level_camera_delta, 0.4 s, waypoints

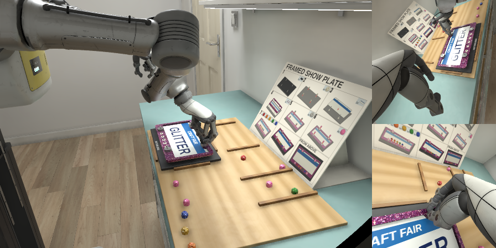R 32 442 902, -3 100 3, 89 3 -46, 0, tips 18 43 132, 25 54 132, 5 61 130, -11 46 60. L -197 288 1235, 0 100 0, -84 0 54, 18, tips 16 -27 122, 17 -75 124, 7 -47 80, -11 -43 72. Base. Camera 500, -3 39 92, 100 7 0

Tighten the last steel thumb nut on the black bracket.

R500498493499501501518t498487502i501516503m501510505r500499508 L503501500500500500499t500500500i499500500m500500501r500500500 B500500500
